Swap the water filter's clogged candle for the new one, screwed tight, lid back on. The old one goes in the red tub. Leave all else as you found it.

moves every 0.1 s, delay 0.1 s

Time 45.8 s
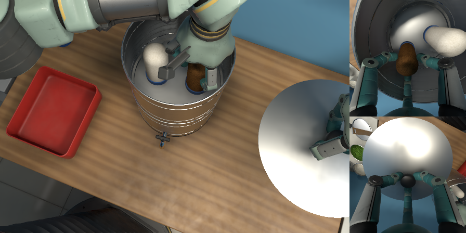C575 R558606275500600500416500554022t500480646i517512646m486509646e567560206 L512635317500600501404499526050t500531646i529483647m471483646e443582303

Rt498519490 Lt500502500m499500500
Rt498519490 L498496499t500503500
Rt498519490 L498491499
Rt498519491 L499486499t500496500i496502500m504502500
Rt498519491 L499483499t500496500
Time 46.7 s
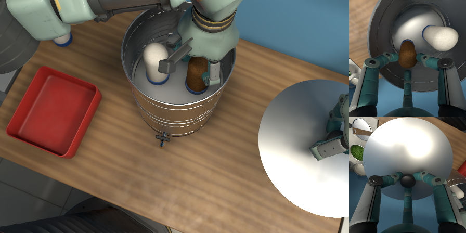C575 R558606275500600500416500554022t500480646i517512646m486509646e567560206 L513627317500600501404499527042t500528646i525486646m475485646e444576303

Rt498519490 L498486499500514499500t500499500i498501499m502501499
Rt498519490 L497491499500517500500t500495499i493504498m507504498
Rt498519490 L497496500500523500500t500501501i500500501m499500501
Rt498519490 L497499499500531500500t500495498i494503498m506504498
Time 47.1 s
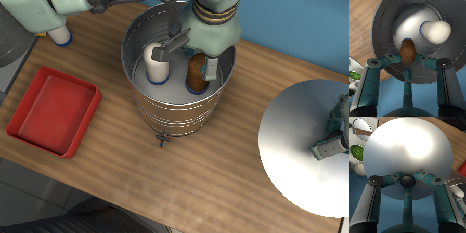C575 R558606275500600500416500554022t500480646i517512646m486509646e567560206 L513624317500600501409500542032t500525645i520489645m480488645e443574303

Rt498519490 L498499499500540500500t500502501i504497502m496498502
Rt498519490 L498498499500547500500t500502501
Rt498519490 L498498500500552500500i505497502
Rt498519490 L498499499500555500500
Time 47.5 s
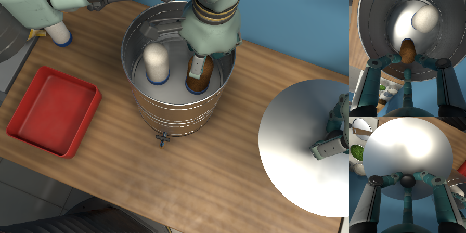C575 R558606275500600500416500554022t500480646i517512646m486509646e567560206 L513624317500600500441500581036t500526646i522487646m478487646e443572303

Rt498519490 L498499499500556500500
Rt498519490 L498499499500556500500
Rt498519490 L497498499500555500500
Rt498519490 L498498499500555500500
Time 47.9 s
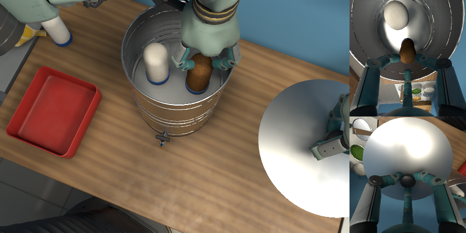C575 R558606275500600500416500554022t500480646i517512646m486509646e567560206 L513624317500600500507500600038t500527646i523486646m476487646e443569303

Rt498519490 L498498499500555500500e504499497
Rt498519490 L498499499500555500500
Rt498519490 L497499499499555500500
Rt498519490 L497499500500556500500
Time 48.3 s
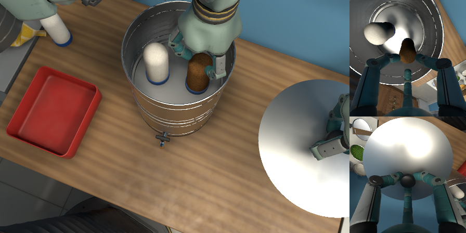C575 R558606275500600500416500554022t500480646i517512646m486509646e567560206 L513624317500600500568500573038t500527646i523486646m476487646e443567303

Rt498519490m526490485 L498498499500556499500
Rt498519490 L498498499500556499500
Rt498519490 L498498499500555500500
Rt498519490 L498499499500555500500
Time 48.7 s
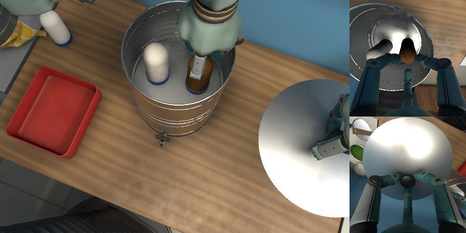C575 R558606275500600500416500554022t500480646i517512646m486509646e567560206 L513624317500600500599500513038t500527646i523486646m476487646e443565303

Rt498519490 L498499499500555500500
Rt498519490 L498499499500555500500
Rt498519490 L498498499500555500500
Rt498519490 L498498499500556500500
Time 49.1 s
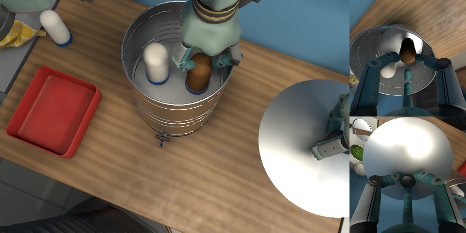C575 R558606275500600500416500554022t500480646i517512646m486509646e567560206 L513624317499600500585500447038t500527646i523486646m476487646e443563302

Rt498519490 L498498499500556500500
Rt498519490 L498499499500555500500
Rt498519490 L498499499500553500500
Rt498519490 L498499499500548500500
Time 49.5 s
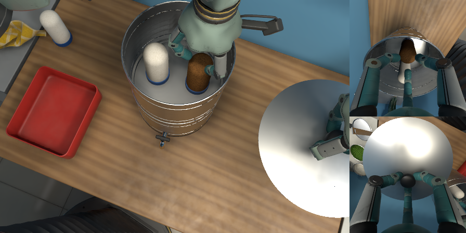C575 R558606275500600500416500554022t500480646i517512646m486509646e567560206 L513624317499600500532500405038t500527646i523486646m476487646e444561301

Rt498519490 L497499499499540500500
Rt498519490 L497499498499530500500
Rt498519490 L498501499500523500500
Rt498519490 L498505499500520499500
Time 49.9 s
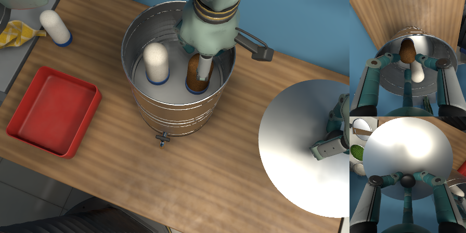C575 R558606275500600500416500554022t500480646i517512646m486509646e567560206 L513624317499600500485500401038t500527646i523486646m476487646e444560301

Rt498519490 L498509499500516499500
Rt498519490 L497511499e503514501
Rt498519490 L498509499500503500500
Rt498519490 L498505499
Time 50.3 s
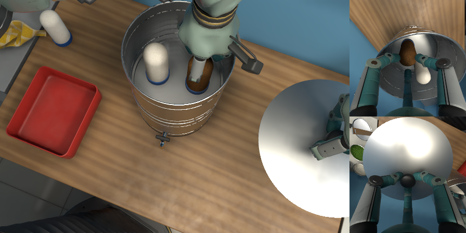C575 R558606275500600500416500554022t500480646i517512646m486509646e567560206 L513628317500600500468500405038t500527646i523486646m476487646e444563302

Rt498519490
Rt498519490
Rt498519490 Lt500496500i496502500m504502500
Rt498519490
Rt498519490 Lt500495500i496502500m504502500
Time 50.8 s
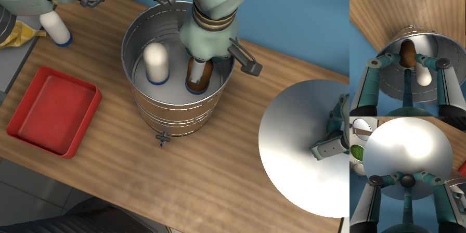C575 R558606275500600500416500554022t500480646i517512646m486509646e567560206 L513629317500600500468500405035t500525646i522487646m478487647e444563302

Rt498519490 Lt500495500i496503500m504502500
Rt498519490 Li496503500m504502500
Rt498519490 Lt500501500m501500500
Rt498519490 Lt500496498i495503497m506503497
Rt498519490 Lt500494497i493504496m507504496
Rt498519490 Lt500493498m508504497
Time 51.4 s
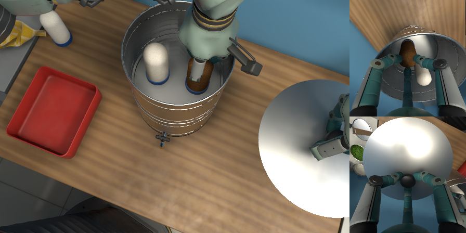C575 R558606275500600500416500554022t500480646i517512646m486509646e567560206 L513629317500600500468500405027t500521646i518489647m481489647e444563302

Rt498519490 Li493504497
Rt498519490
Rt498519490
Rt498519490 L498500499500498500500
Rt498519490 L498501499500494500500
Rt498519490 L498501499500487500500
Rt498519490 L497502499500480500500
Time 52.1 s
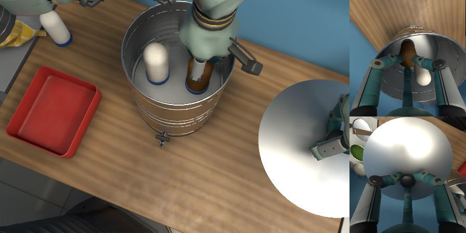C575 R558606275500600500416500554022t500480646i517512646m486509646e567560206 L513628317500600500472500404025t500520646i518490646m482489647e444563302

Rt498519490 L498502499500473500500
Rt498519490 L498501499500467500500
Rt498519490 L498502499500464500500
Rt498519490 L498502499500463500500
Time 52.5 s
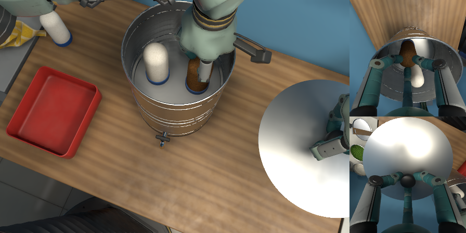C575 R558606275500600500416500554022t500480646i517512646m486509646e567560206 L513628317499600500505500400025t500520646i518490646m482489647e444563302

Rt498519490 L498502499500463500500
Rt498519490 L498502499500463500500
Rt498519490 L498502499500462500500
Rt498519490 L498501499500462499500
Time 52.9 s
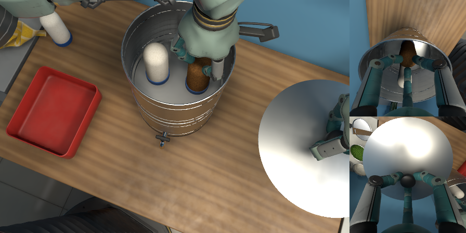C575 R558606275500600500416500554022t500480646i517512646m486509646e567560206 L513628317499600500543501410025t500520646i518490646m482489647e444564302

Rt498519490 L498502499500462499500
Rt498519490 L498502499500463499500
Rt498519490 L498501499499463500500
Rt498519490 L498501499499463500500
